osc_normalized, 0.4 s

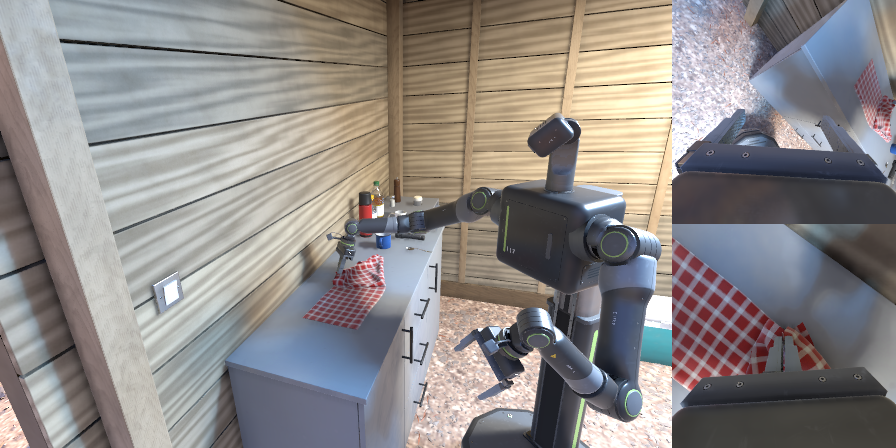R 512 -661 64, 34 0 -94, -8 -100 -3, 3. L 497 176 159, 33 -49 -81, -9 -86 49, 110. Camera 1047 769 830, -33 -88 -34, -93 37 -6

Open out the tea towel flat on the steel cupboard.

[-0.052, 0.030, 0.103, 0.015, 0.039, -0.007, 0.97, 0.000, -0.001, 0.000, 0.000, 0.000, 0.000, -1.00]
